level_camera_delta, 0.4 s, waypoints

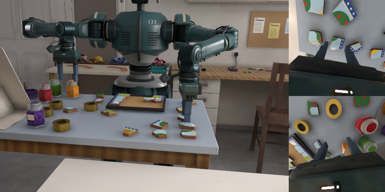R -329 230 1105, 0 100 0, -96 0 27, 61. L 149 297 835, 0 100 0, 2 0 100, 53. Base. Camera 343, 0 27 96, 100 -2 0

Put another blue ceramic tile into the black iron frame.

L497525502500500500500 B500500500
